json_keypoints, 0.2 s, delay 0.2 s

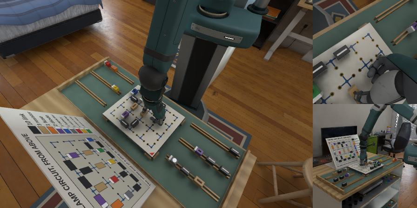R 507 -82 77, -5 -60 -80, 6 80 -60, 23, tips 16 41 124, 23 79 99, 5 79 104. Base. Camera 785 68 599, -53 -20 -83, -43 90 5
{"arm": {"points": [513.1, -9.7, 173.1, 506.1, -98.7, 90.1, 508.6, -64.7, 64.5], "thumb": [15.9, 41.0, 124.2], "index": [22.7, 78.6, 98.8], "middle": [5.1, 78.7, 104.0]}, "base": [0.0, 0.0, 0.000]}

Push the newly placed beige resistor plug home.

{"arm": {"points": [513.4, -8.2, 164.7, 506.5, -96.9, 81.5, 509.0, -63.5, 56.2], "thumb": [14.7, 42.2, 122.5], "index": [22.7, 78.9, 98.6], "middle": [5.1, 78.4, 104.4]}, "base": [0.1, 0.0, 0.000]}
